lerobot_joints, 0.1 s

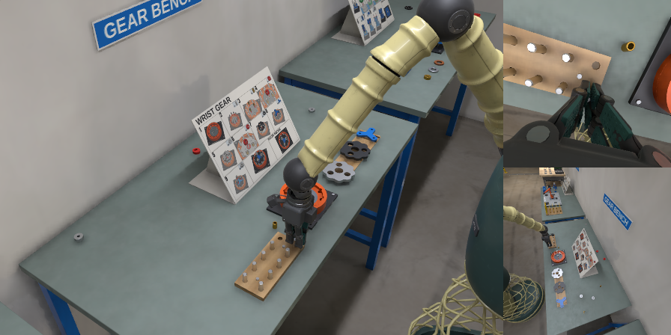R joints 145 -13 23 107 -6 -36 52, 657 60 45, 0 0 -100, -36 -93 0, 4. Torso joints 555. Base. Camera 569 972 1019, 18 -76 -62, -98 -22 -1
{"j1.pos": 144.8, "j2.pos": -12.6, "j3.pos": 23.0, "j4.pos": 107.5, "j5.pos": -6.2, "j6.pos": -35.8, "j7.pos": 51.9, "grip.pos": 4, "t1.pos": 555.0, "forward.pos": 0.0, "left.pos": 0.0, "turn_left.pos": 0.0}

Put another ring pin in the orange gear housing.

{"j1.pos": 144.8, "j2.pos": -12.6, "j3.pos": 23.0, "j4.pos": 107.5, "j5.pos": -6.2, "j6.pos": -35.8, "j7.pos": 52.0, "grip.pos": 0, "t1.pos": 555.0, "forward.pos": 0.0, "left.pos": 0.0, "turn_left.pos": 0.0}
